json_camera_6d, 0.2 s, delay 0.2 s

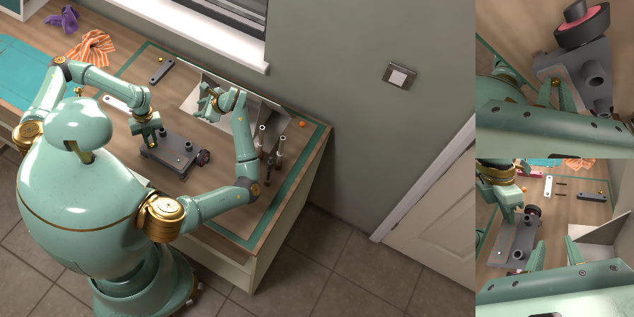R -139 -178 1536, -63 4 77, 28 -92 27, 38. L -318 -54 1585, 10 74 67, 95 -27 16, 17. Base. Camera 2248, 0 -48 -88
{"right": {"position": [-0.139, -0.178, 1.536], "rotation": [-0.721, -0.390, -0.573, 0.281, -0.920, 0.272], "gripper": 0.038}, "left": {"position": [-0.318, -0.054, 1.585], "rotation": [-0.301, -0.621, 0.724, 0.949, -0.271, 0.162], "gripper": 0.017}, "base": [0.000, 0.000, 0.000]}

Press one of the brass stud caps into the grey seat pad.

{"right": {"position": [-0.139, -0.179, 1.535], "rotation": [-0.721, -0.390, -0.572, 0.281, -0.920, 0.272], "gripper": 0.038}, "left": {"position": [-0.318, -0.053, 1.585], "rotation": [-0.299, -0.622, 0.724, 0.949, -0.275, 0.156], "gripper": 0.030}, "base": [0.000, 0.000, 0.000]}
